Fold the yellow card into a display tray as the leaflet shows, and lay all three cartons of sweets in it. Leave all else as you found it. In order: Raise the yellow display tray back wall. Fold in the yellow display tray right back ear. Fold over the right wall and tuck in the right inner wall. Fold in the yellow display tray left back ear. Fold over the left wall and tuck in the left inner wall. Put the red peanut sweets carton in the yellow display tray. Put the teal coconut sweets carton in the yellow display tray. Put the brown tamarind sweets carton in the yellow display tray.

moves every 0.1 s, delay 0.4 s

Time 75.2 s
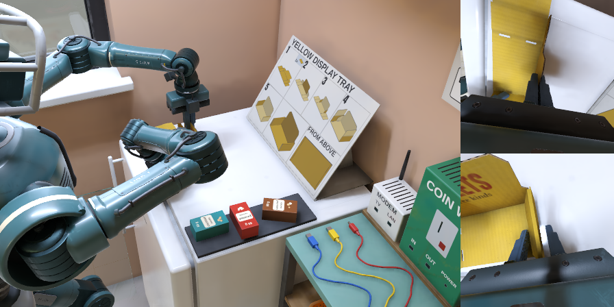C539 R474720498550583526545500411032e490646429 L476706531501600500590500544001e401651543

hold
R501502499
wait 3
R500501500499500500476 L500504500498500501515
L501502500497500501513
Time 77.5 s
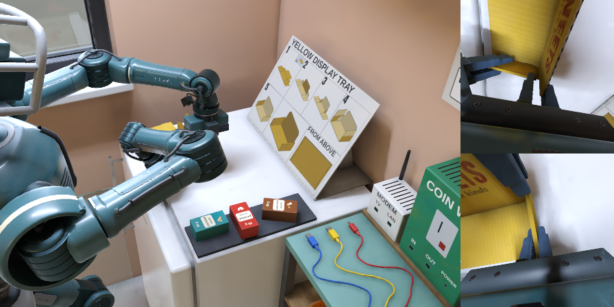C539 R474720497551582525545499411007e490646429 L489710504500599485589507545014e416656532

R500501501500500500500 L500500501503499496500
L500484501500500502500
L501465503499501503500
R501499497 L500453506
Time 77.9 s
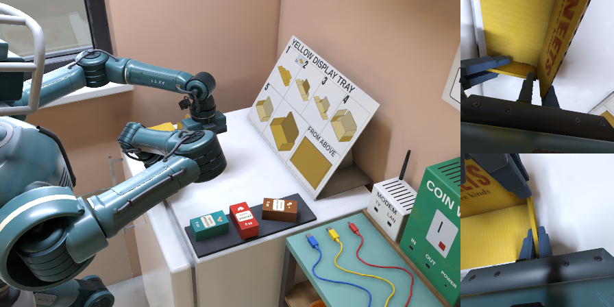C539 R474720497551582526545500411007e490646429 L489711503507599487589500545015e414657534

R504500490 L497458512
R509500481 L496468515
R512500477 L497482511
R512500476
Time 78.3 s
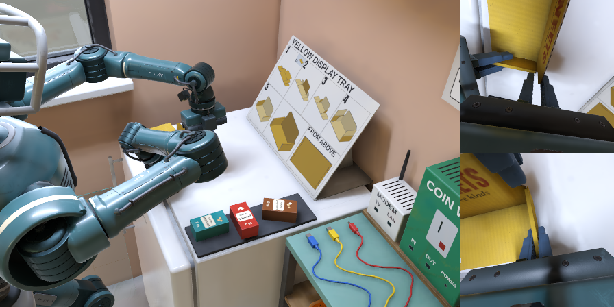C539 R474720497551582526545500411007e490646429 L489702504506599487589500545014e413653534

R512501477
R512501477 L500500500
R512500477 L500500500
R512499477
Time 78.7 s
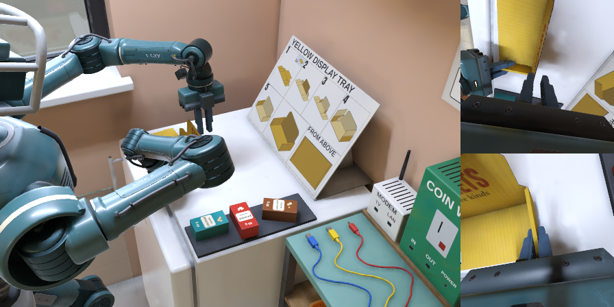C539 R478720490551582526545500411007e493645424 L488691509506599488589500545014e412647535

R513500476
R512500478
R507500485e504494486
hold
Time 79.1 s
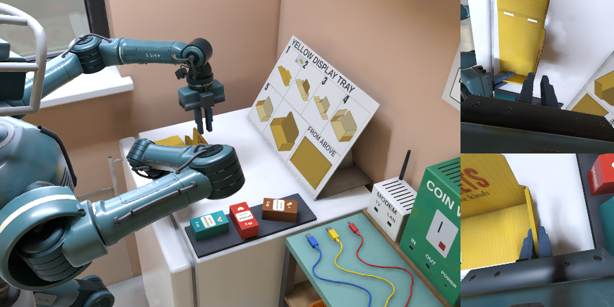C539 R482720480551582526545500411007e498644415 L488690509506599488589500545014e412647535

hold
hold
hold
hold
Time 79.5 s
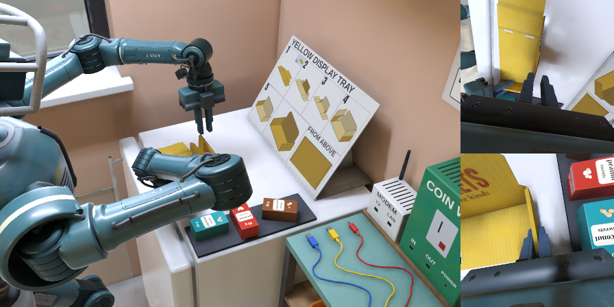C539 R486720472551582526545500411007e501642406 L488690509506599488589500545014e412647535

hold
L499500500
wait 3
R500498500500500500523 L501500506501507497500
R500495500500501500500 L502501512503514495500
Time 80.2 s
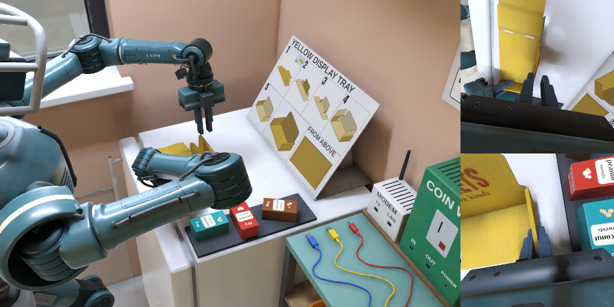C539 R486720473551582526545500411007e501641406 L488691509506599488589500545014e412647535

R501489500501507503500 L502501515504518494500
R501485500502513506500 L502502515504518493500
R502481500502517507500 L501502515503518493500
R503479501502518507500 L500502515503518493500
